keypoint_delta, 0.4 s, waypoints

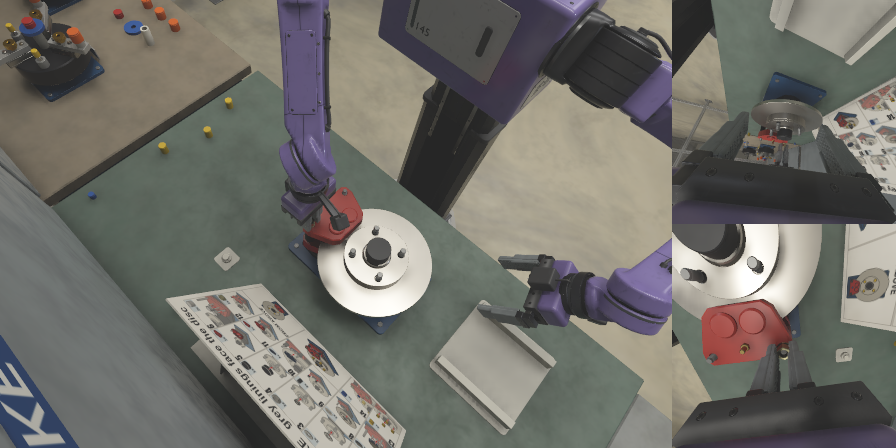R -19 738 368, 0 100 0, -66 0 -75, 16. L 319 689 219, -55 77 33, -51 0 -86, 94. Base. Camera 888, 4 90 44, 100 -5 0

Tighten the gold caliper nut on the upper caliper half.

R502500499509500510492500491 L501500500 B500500500
